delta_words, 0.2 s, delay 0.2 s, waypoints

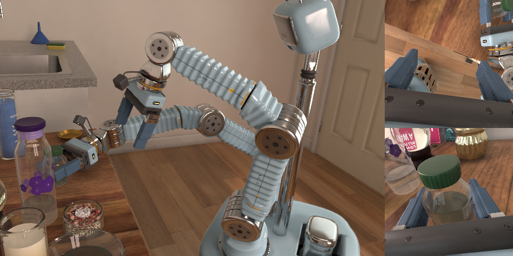R -347 478 839, -58 18 -80, -81 0 59, 62. L -130 343 815, -35 94 3, -56 -24 79, 94. Camera 1303, 2 37 93, 100 -6 0

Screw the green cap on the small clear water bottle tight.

R down 2 near 1 tipleft 1 close 9 L right 0 tipaway 0
